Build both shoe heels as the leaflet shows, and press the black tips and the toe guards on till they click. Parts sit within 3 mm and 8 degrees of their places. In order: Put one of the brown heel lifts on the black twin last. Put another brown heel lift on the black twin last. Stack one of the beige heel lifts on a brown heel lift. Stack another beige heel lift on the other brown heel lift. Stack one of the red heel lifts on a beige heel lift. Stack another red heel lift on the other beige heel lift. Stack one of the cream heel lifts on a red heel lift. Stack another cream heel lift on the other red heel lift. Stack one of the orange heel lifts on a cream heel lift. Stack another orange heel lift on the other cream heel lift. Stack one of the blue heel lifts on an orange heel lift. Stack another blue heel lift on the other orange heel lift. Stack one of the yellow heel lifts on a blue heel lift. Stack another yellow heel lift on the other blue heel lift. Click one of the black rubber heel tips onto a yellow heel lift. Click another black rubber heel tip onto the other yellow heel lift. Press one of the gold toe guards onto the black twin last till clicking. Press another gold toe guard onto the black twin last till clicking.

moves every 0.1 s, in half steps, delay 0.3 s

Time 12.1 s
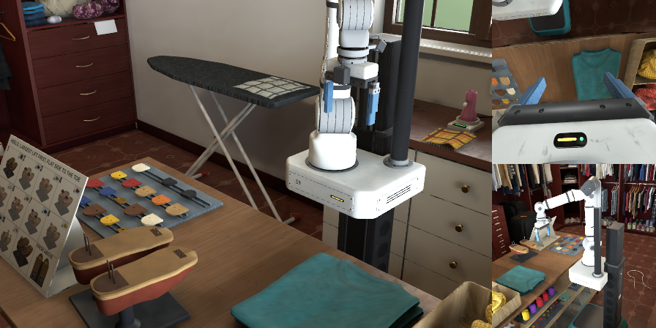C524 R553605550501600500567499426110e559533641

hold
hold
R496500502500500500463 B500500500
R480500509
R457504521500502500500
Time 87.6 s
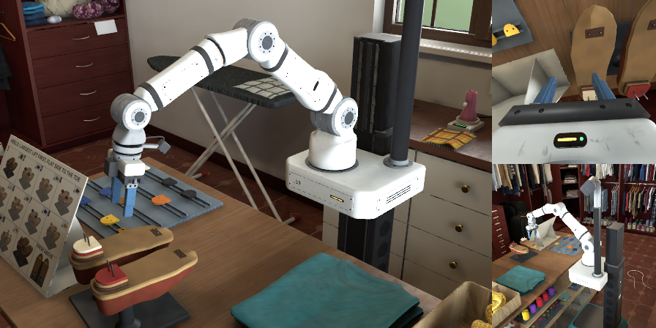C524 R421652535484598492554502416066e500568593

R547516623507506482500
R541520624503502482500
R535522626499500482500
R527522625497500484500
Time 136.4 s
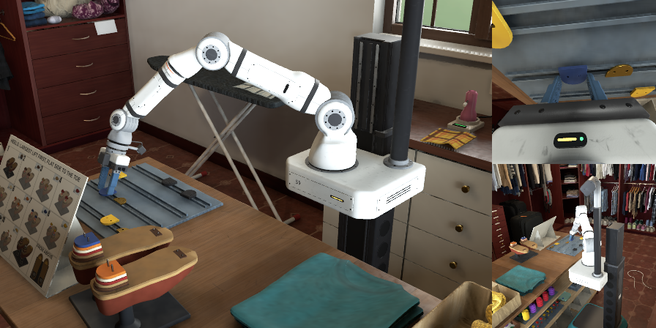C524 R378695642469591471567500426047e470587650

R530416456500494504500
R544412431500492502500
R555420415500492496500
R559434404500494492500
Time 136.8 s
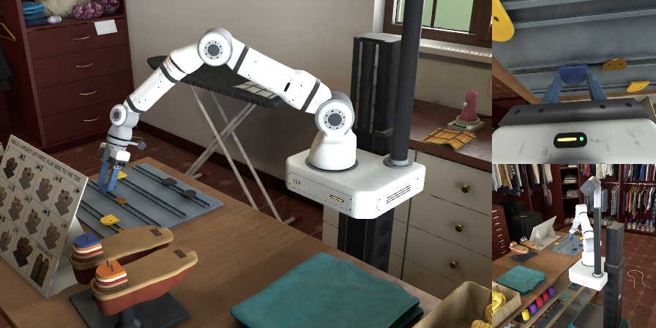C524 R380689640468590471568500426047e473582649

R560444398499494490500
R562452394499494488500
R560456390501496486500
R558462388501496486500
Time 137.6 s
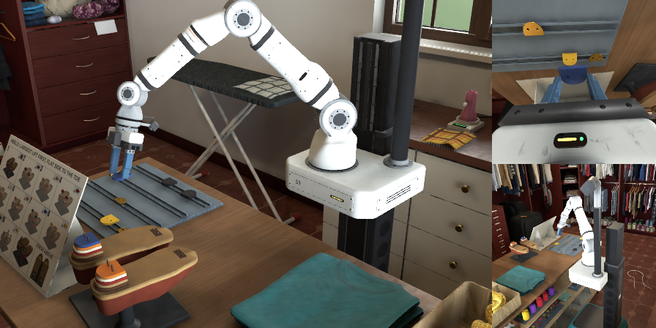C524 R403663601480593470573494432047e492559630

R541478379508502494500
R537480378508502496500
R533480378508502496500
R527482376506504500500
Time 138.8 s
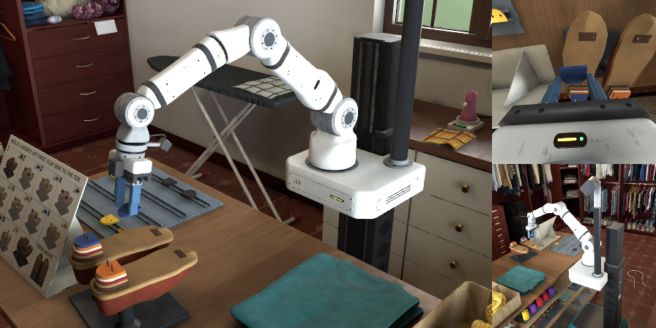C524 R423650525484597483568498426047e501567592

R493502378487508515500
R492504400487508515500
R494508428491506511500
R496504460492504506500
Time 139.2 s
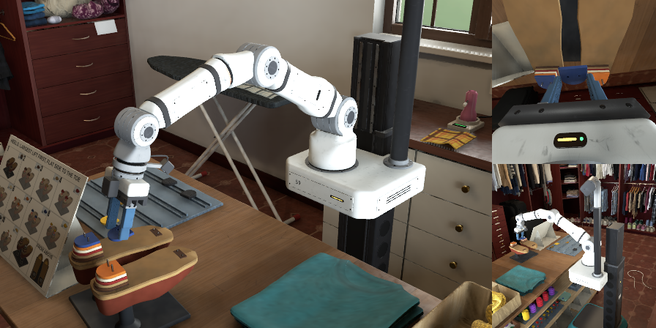C524 R424649497474595481562501422047e501582577

R497502484
hold
hold
R500504502
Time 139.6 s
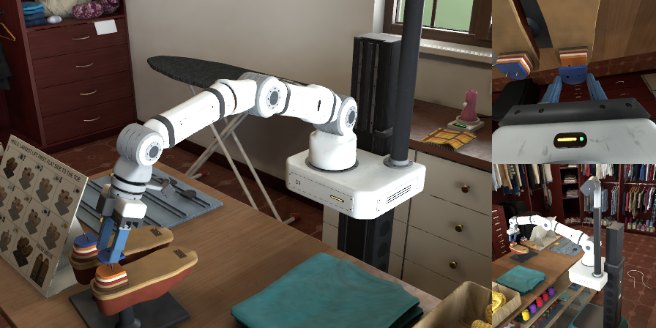C524 R422651481466591476558500419047e501596568

R498510502
R498514502
R500516500
R500518500
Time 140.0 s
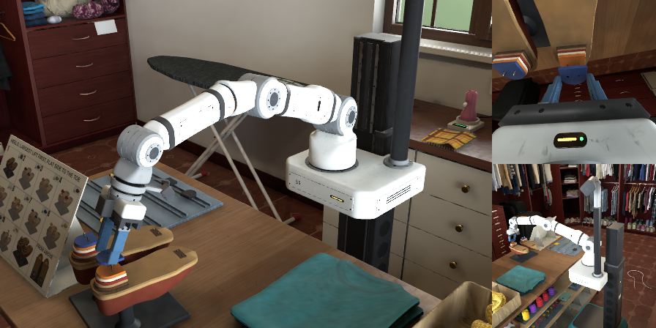C524 R422651481466591475558500419047e501596568

R502520500
R502520502
R502512502
hold
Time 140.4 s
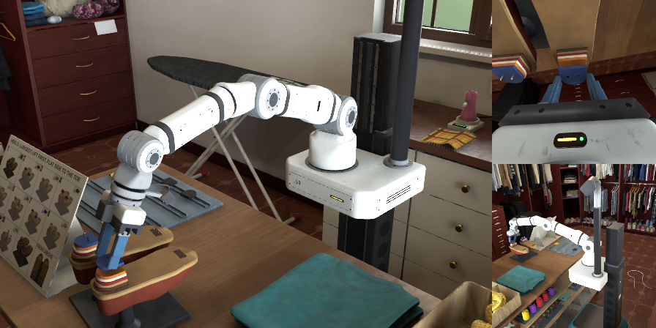C524 R422654481466591475558500419047e500597568

hold
hold
R502500502502500500514
R502500502502500500511
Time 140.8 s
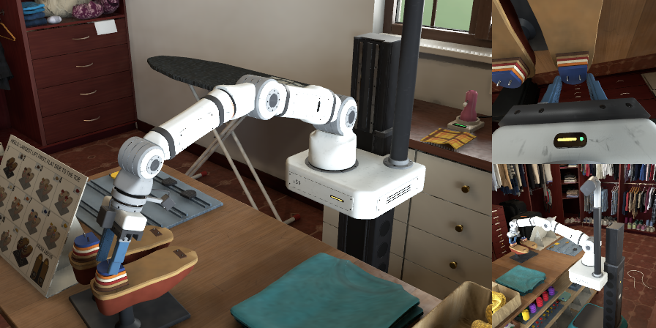C524 R422657481466591475558500419047e500597568

hold
hold
hold
hold
R500496500
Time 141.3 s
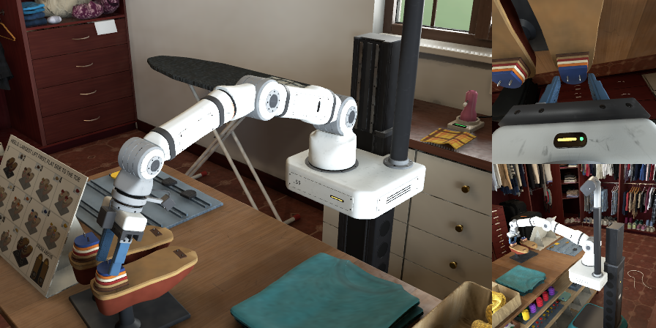C524 R422657481466591476558500419056e500597567

R500482506
R503464518
R509454550502500498500
R513458581504500496500
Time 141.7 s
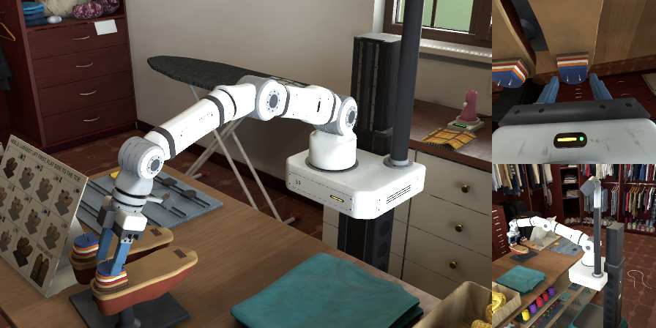C524 R422657481466591476558500419058e500597567

R514476609509498489500
R513496621513496485500
R509514626513494485500
R503522626509494487500
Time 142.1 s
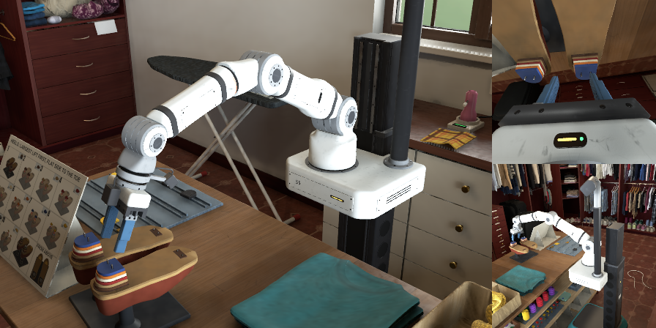C524 R424649493467592477558501419058e503584574

R497528624507492488500
R489534621505492488500
R483538619501492490500
R479540617500494494500
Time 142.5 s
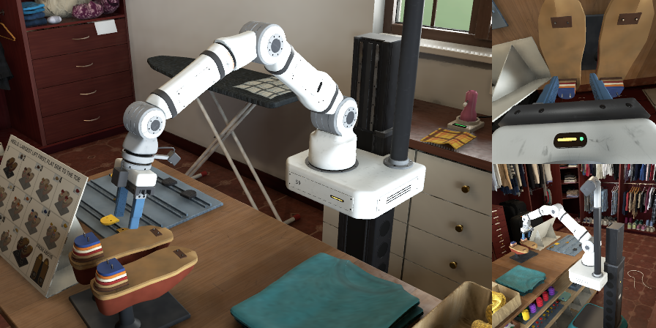C524 R425652519477596483562501421058e504569587

R473540614498494496500
R464544610498496496500
R458546607496496498500
R454546605496498502500
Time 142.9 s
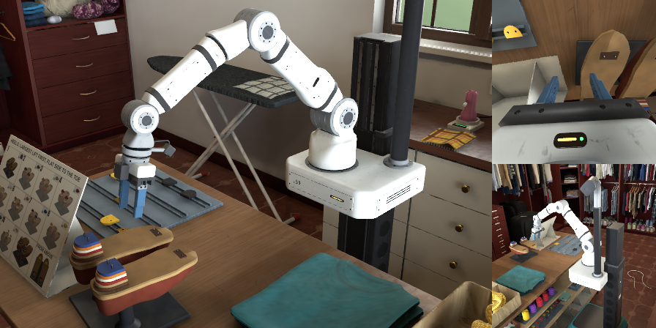C524 R421660544483597483566498425058e501563599

R448546603496498504500
R444548599498500504500
R437550596498500506500
R435550592496502508500
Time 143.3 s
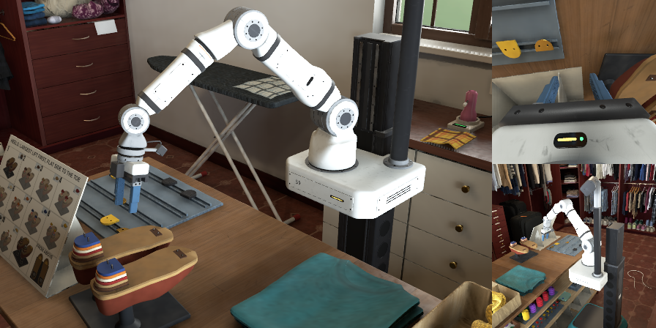C524 R412669566484596479568496427058e494563609

R435548586497502510500
R440546574498502508500
R455536553500502508500
R470524534
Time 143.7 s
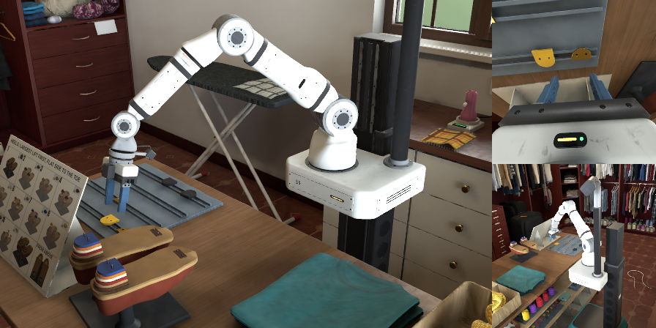C524 R399680585480595477568497426058e485569618

R485510517500500504500
hold
hold
hold
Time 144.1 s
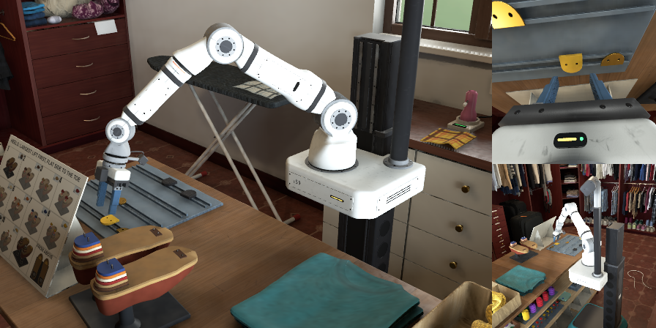C524 R391686595475594477567500426058e478576623

hold
R502514500
R502528500
R502536500
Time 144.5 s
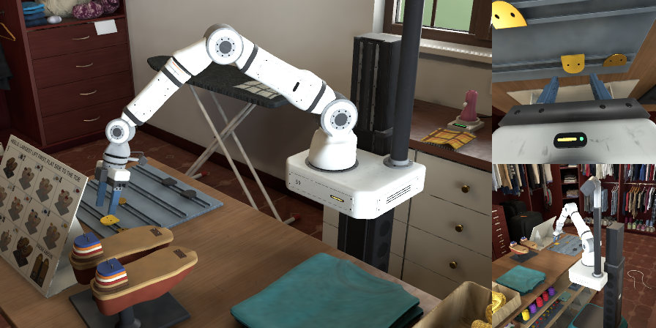C524 R390687596475594477567500426058e478576624

R500532500
R502524500
R500516500
hold
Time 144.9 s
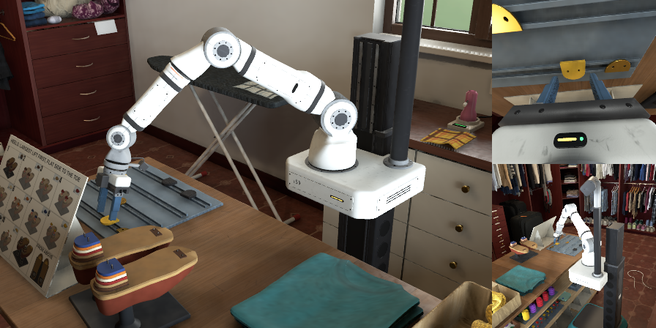C524 R391692596475594477567500426058e476579623

hold
hold
R500500500500500500460
R500500500500500500460
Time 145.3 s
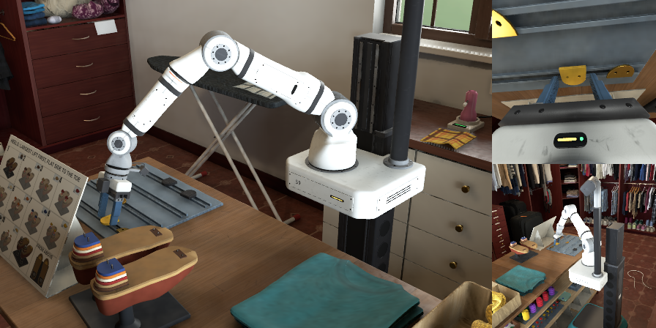C524 R391695596475594477567500426058e475581623

R500500500500500500460
R502500500500500500460
R502500500500500500460
R500500500500500500490
R500496500500500500490
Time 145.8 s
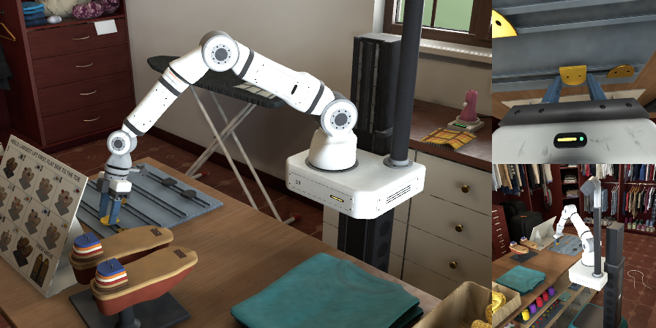C524 R391695595475594477567500426045e475581623

R504480498500500500490
R512458493
R529430480500498500500
R546414465500496500500
R563412450500496498500
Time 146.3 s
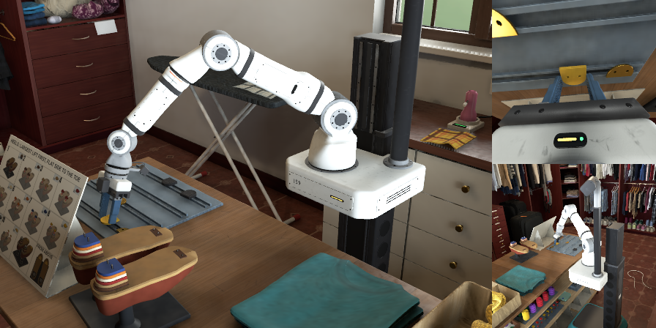C524 R391694595475594477567500426045e476580623

R573422440500496492500
R574430430499496488500
R574436422501496488500
R569440416503496490500
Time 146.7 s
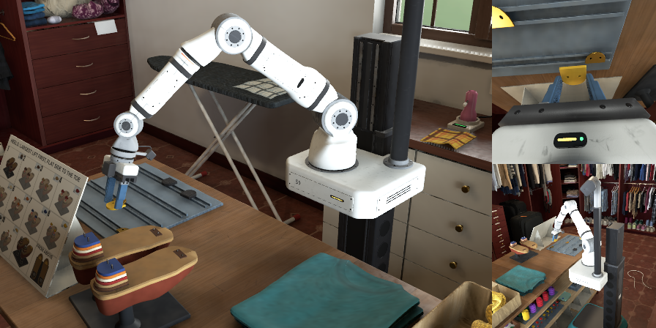C524 R400678589475594476569500427045e486567621

R561444408503498490500
R546448401504500492500
R534452394504500494500
R518456389504500496500
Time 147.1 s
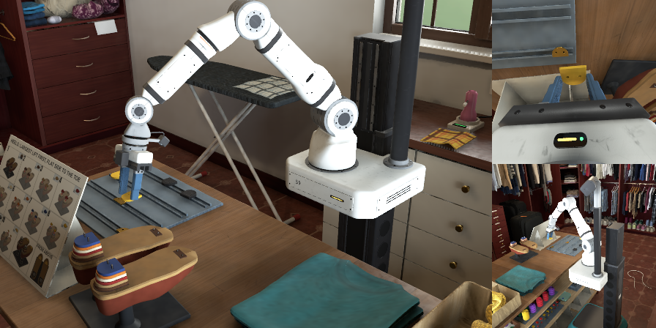C524 R415664573483596477570496429045e497558615

R501462386504502500500
R483470385504506502500
R469476384502508506500
R453484387498510508500
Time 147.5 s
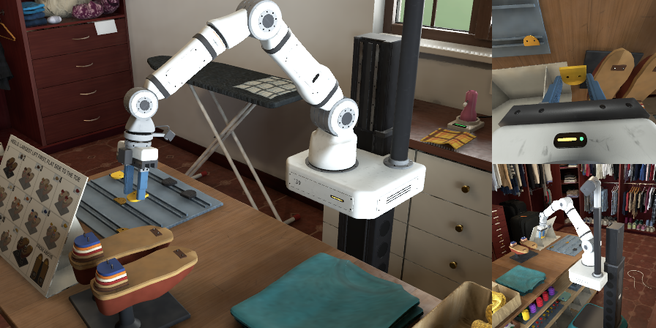C524 R423654551487597480570494429045e502558606

R444492391497512510500
R438502403495514512500
R439510415493512514500
R452512439493510512500
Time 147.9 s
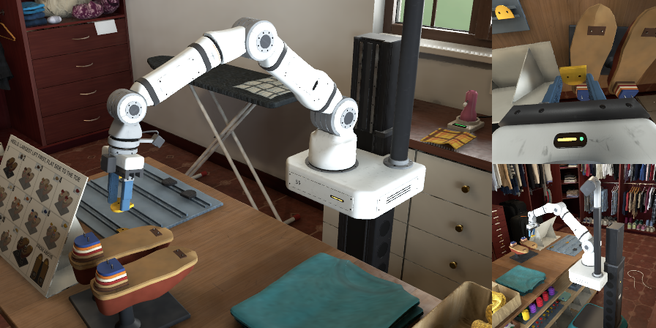C524 R417649527484597483566498425045e498570593

R468512462494508508500
R483506483
hold
R498498500
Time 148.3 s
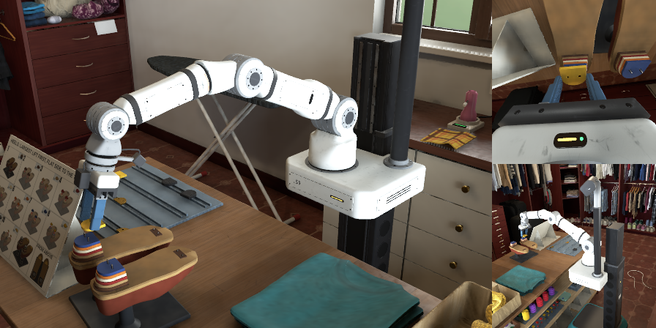C524 R405650510474595481560500420045e491589581

hold
hold
R500506502
R498510502
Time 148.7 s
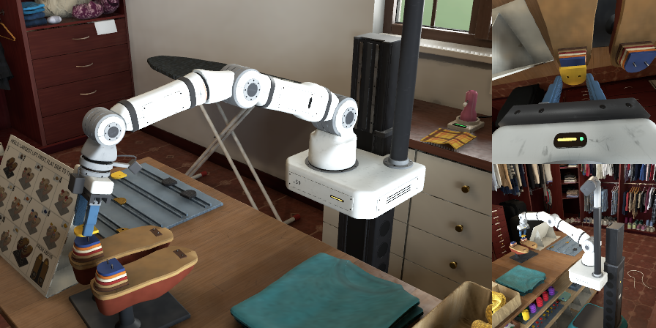C524 R403651508472594480558500419045e490594580

R498512500
R500514500
R502514500
R500510500
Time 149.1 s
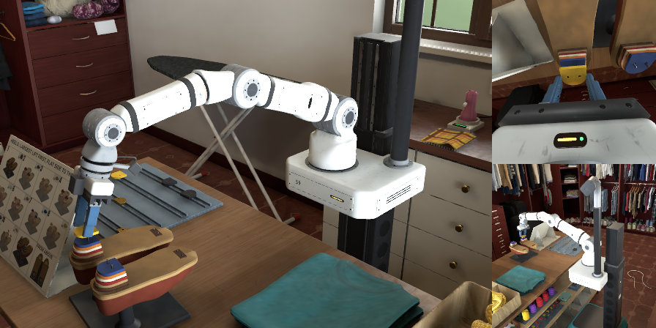C524 R403652508472594480558500419045e489594580

R500510500
R500510500
hold
hold
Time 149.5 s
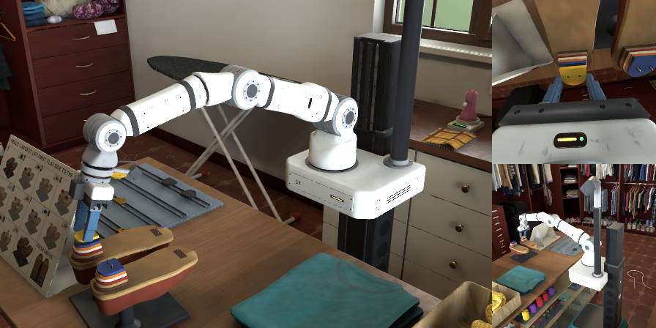C524 R403655508472594480558500419045e489594580

hold
hold
R500500502500500500515
R500500502500500500514
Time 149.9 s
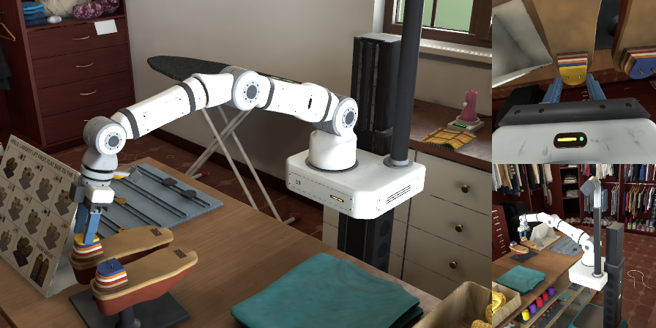C524 R403656507472594480558500419045e489595580

hold
R500498500
R504488504
R509472512
R524460537502502498500
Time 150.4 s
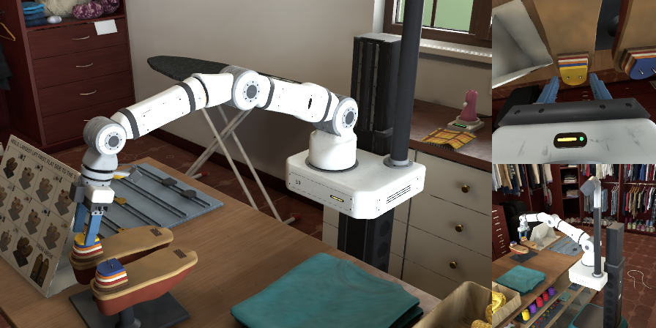C524 R403656508473594480558500419059e489595580

R544458572506504494500
R560468599509502487500
R567482612513498481500
R565500618515496477500
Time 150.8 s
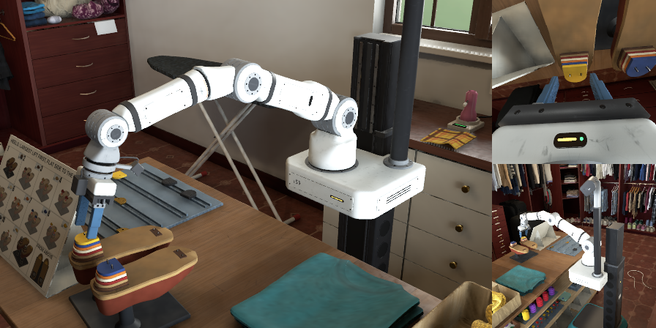C524 R405652511473594481558500418059e491588582

R561508621511494479500
R555512623507494482500
R551514625505494482500
R541518626503494482500
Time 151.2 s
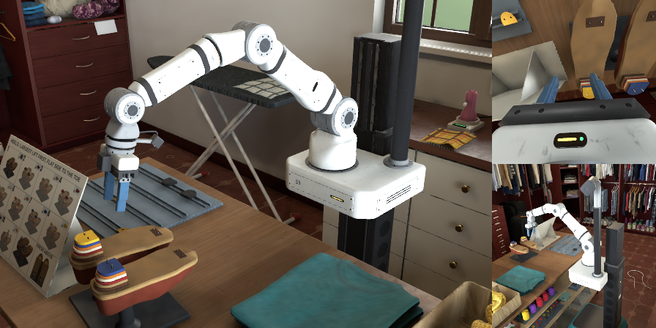C524 R418648533483598488558500419059e499568594

R533522624501494484500
R525526625497496484500
R519528625495498486500
R509530626493500488500
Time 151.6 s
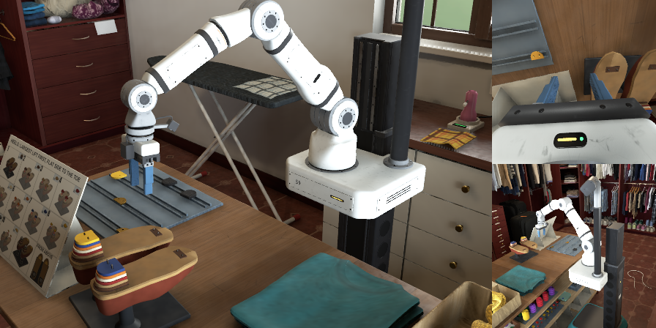C524 R428651558496599491562496421059e504556607

R501530624492502492500
R491532623490502495500
R481532621490502499500
R471536618490504503500
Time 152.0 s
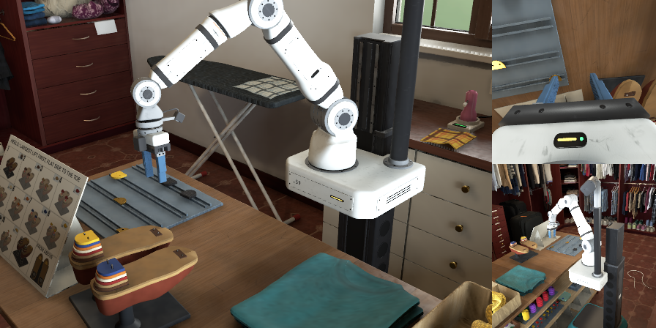C524 R432657584505599487562487423059e504552620

R465536616490504505500
R457536615490504507500
R446536611491502511500
R440536608491502515500
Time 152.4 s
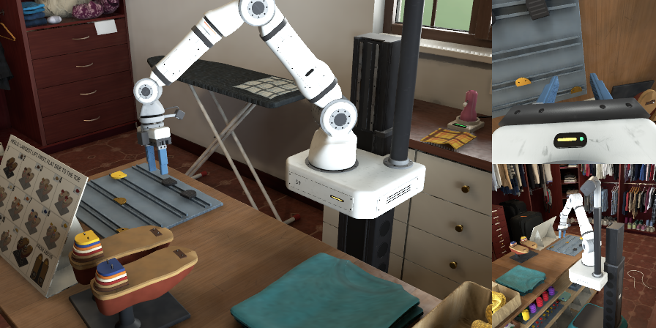C524 R429664609506598479561480423059e500553632

R434536604493500516500
R428536602495500518500
R422536599497500520500
R417536597499500522500
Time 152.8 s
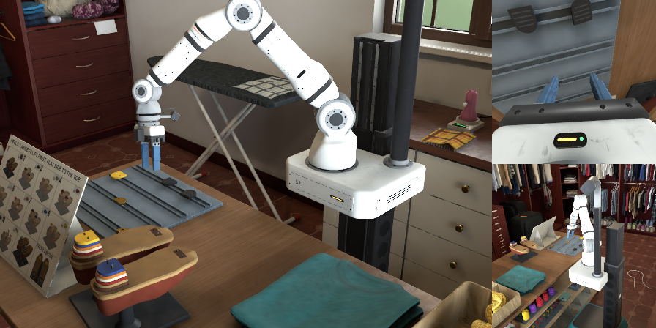C524 R418671632499596472561479423059e492559644

R413534593501498524500
R411534587503498524500
R412532579503498522500
R426526564503498520500
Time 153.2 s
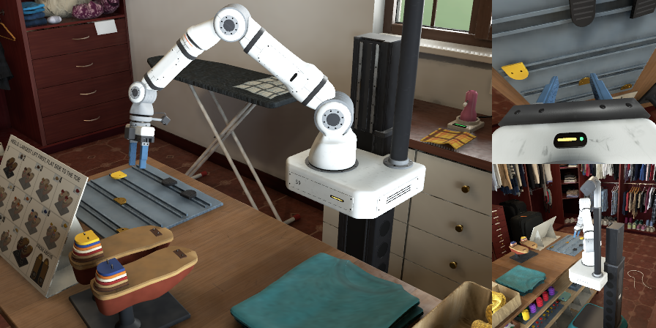C524 R402679653486594469563485424059e483569656

R447518545503498516500
R467510526503498510500
hold
R496500500502500502500
